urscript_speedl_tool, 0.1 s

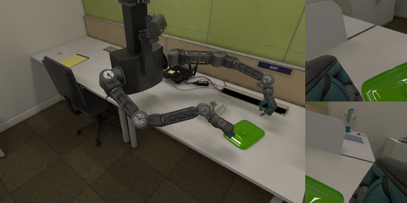R 414 861 781, 43 90 6, 63 -25 -74, 0, tips 21 45 80, 17 48 124, 6 44 74, -10 41 66. L 662 862 941, -39 91 -12, -48 -8 87, 0, tips 21 -44 80, 17 -48 125, 6 -43 75, -10 -40 66. Base. Camera 955, -2 61 79, 100 4 0

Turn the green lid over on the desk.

speedl(in_tool([-0.029, -0.017, 0.069, 0.00, 0.00, 0.00]), a=5) # right
rq_move(255) # right
set_thumb([0.000, 0.000, 0.000]) # right
set_index([0.000, 0.000, 0.000]) # right
set_middle([0.000, 0.000, 0.000]) # right
set_ring([0.000, 0.000, 0.000]) # right
speedl(in_tool([-0.032, -0.007, 0.071, 0.00, 0.00, 0.00]), a=5) # left
rq_move(255) # left
set_thumb([0.000, 0.000, 0.000]) # left
set_index([0.000, 0.000, 0.000]) # left
set_middle([0.000, 0.000, 0.000]) # left
set_ring([0.000, 0.000, 0.000]) # left
set_base([0.000, 0.000, 0.00])
